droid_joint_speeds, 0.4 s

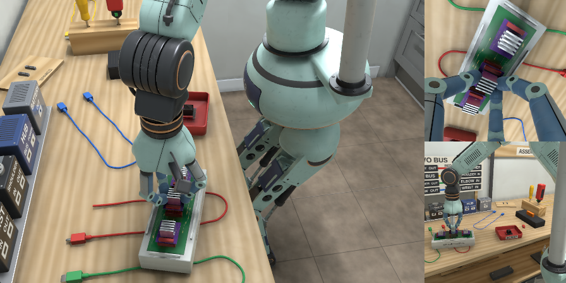R joints -52 34 93 -10 47 77, 327 424 930, 3 1 -100, 94 -33 3, 14, tips 0 -30 146, 8 4 145, -5 4 146. Torso joints 271. Base. Camera 333 843 1444, -14 -71 -69, -98 19 0

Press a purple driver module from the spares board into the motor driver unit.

[0.00, 0.01, 0.00, 0.00, 0.00, 0.00, 1.00, 0.000, 0.000, 0.000, 0.000, 0.000, 0.000, 0.000, 0.000, 0.000, 0.000, 0.000, 0.000, 0.000]
